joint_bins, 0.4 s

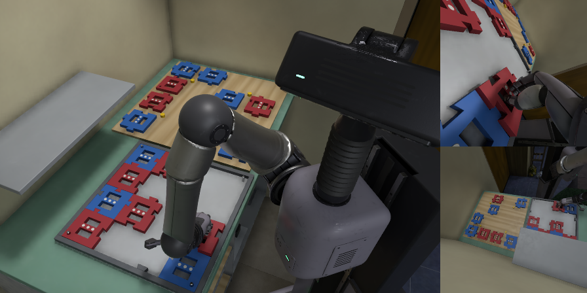R joints 143 -8 14 131 -30 -57 165, 263 -173 849, -18 -5 -98, -53 -83 14, 10, tips 15 36 104, 17 59 107, 3 58 109, -8 34 54. Torso joints 708. Base. Camera 372 321 1655, -23 -69 -69, -95 31 0

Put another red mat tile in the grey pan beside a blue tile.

123 123 127 126 128 132 132 0 128 128 128 128 128 128 128 128 128 128 128 128 128 128 128 128
